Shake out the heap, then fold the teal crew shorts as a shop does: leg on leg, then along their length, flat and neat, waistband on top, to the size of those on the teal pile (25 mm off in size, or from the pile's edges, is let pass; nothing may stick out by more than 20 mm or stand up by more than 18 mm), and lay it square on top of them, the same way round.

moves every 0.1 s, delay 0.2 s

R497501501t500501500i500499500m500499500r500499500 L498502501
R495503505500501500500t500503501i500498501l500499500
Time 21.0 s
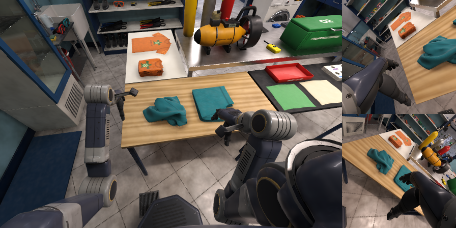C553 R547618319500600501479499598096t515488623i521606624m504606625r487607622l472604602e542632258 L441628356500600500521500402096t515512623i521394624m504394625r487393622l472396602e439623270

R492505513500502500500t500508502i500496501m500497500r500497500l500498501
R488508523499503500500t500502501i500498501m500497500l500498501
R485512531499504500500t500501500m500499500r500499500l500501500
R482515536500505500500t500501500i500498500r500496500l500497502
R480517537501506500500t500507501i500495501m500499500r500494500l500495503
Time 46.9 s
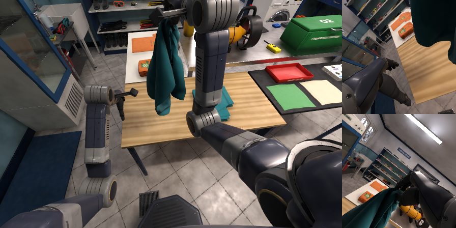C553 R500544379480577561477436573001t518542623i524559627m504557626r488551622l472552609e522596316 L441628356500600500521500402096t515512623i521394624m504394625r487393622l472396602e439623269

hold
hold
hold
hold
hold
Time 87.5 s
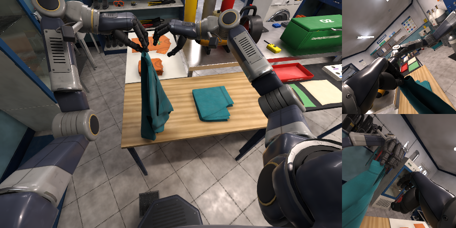C553 R493568383436576511425435512053t515513625i521581626m504581625r487581622l472583609e578579319 L477558362551585511417552483000t515460626i522448626m503450626r488453622l472451609e430583303

R517487499m500503500r500503500 L498489502
R519489499i500503500m500503500r500503500e518494491 L498488502
R520494500500499501500l500501500 L498488502
R520500500500499502500t500499500 L498489501500500499500
R519503500500500502500 L498489501
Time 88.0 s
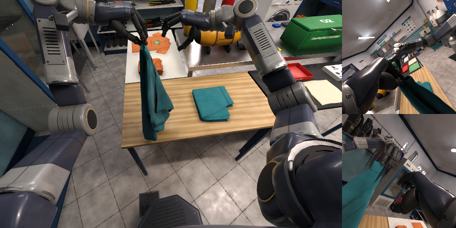C553 R503561382436576511425435512061t515509625i521585626m504585625r487585622l472587609e582575318 L477551362551585511417552483000t515460626i522448626m503450626r488453622l472451609e430579305

R520504500500500503500 L498489502500500499500
R520506499500500503500 L498488502
R520508499500500503500 L498489502500499499500
R519509499500499503500e513510485 L498489501500499498500
R519511500500500503500e513510485 L497490501
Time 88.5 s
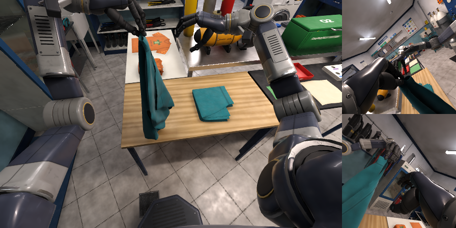C553 R515562381432573511428431512062t515508625i521585626m504585625r487586622l472588609e586579314 L477545362552584512417554483000t515460626i522448626m503450626r488453622l472451609e430574306

R519514499500500503500e511513485 L497490502500500499500
R519516499500500503500e509514485 L497489502500500499500
R519519499500500503500e508514485 L498489502500500499500
R519521499501500503500 L498490501500500499500
R519524499501499503500 L498490501500500498500
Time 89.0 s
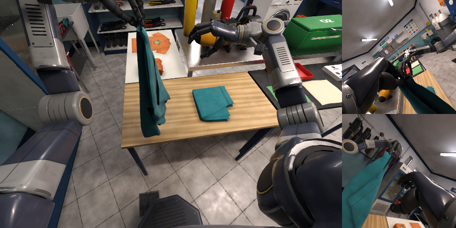C553 R526569380428568512433427511062t515508625i521585626m504585625r487586622l472588609e590585308 L477538362554583512419556482000t515460626i522448626m503450626r488453622l472451609e430570307

R519527499500499503500 L498490502
R518528500500500502500 L498491502500500499500
R516528500500500502500 L498492502
R512524499 L498494502500500499500
R508519499500500501500e505504492 L497496501
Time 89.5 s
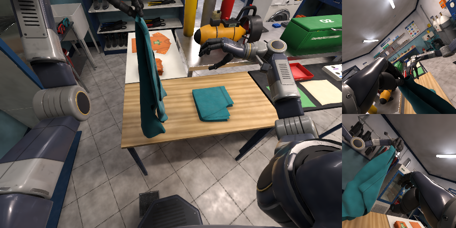C553 R537582379424563513437423510062t515508625i521585626m504585625r487586622l472588609e590592303 L477532362556582512420557482000t515460626i522448626m503450626r488453622l472451609e430565308

R504511501 L497498501
hold
R498501501
hold
hold
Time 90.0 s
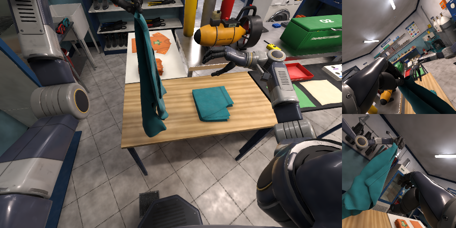C553 R541589378422562513439421510062t515508625i521585626m504585625r487586622l472588609e590595301 L477531362557582512420558482000t515460625i522448626m503450626r488453622l472451609e429564308

hold
hold
R499501500
hold
hold
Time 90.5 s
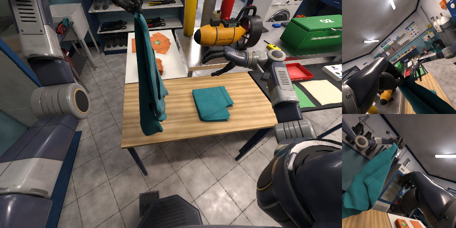C553 R541589378423562513439422510062t515508625i521585626m504585625r487586622l472588609e590595301 L477531362557582512420558482000t515460625i522448626m503450626r488453622l472451609e429564308

R498501501
hold
hold
hold
hold
